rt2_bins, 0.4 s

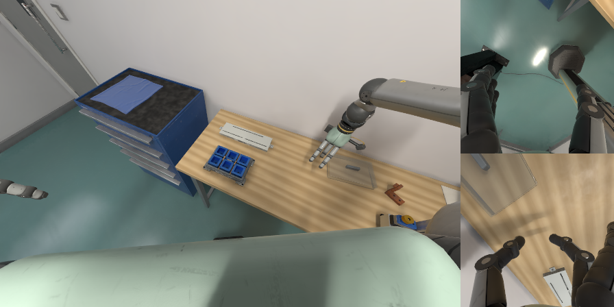R 506 -478 135, -3 2 -100, -65 76 3, 39, tips 0 -30 145, 23 102 129, 0 27 147, -23 103 129. L 266 472 406, 0 0 -100, 0 -100 0, 126, tips 0 76 145, 23 -74 147, 0 -74 147, -23 -74 147. Base. Camera 125 -5 724, 56 -4 -83, -7 -100 0

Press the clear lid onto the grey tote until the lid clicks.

0 105 40 119 132 129 189 176 128 128 128 128 128 128 128 128 128 128 128 128 128 128 128 128 128 128 0 128 128 128 128 128 128 128 128 128 128 128 128 128 128 128
